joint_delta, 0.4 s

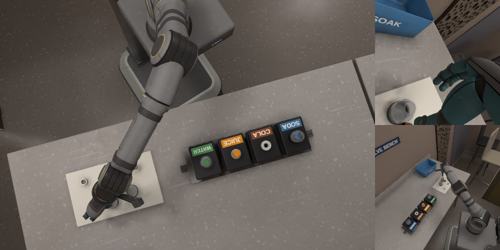R joints 18 48 -45 72 16 39 26, 440 -450 115, -1 1 -100, 19 -98 -1, 52, tips 12 7 104, 18 72 105, 3 72 105. Torso joints 538. Base. Camera 484 -203 1094, -11 8 -99, 54 84 0

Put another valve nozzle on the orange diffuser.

R505517509513506468502501t499499500i500500500m500500500 B500500500
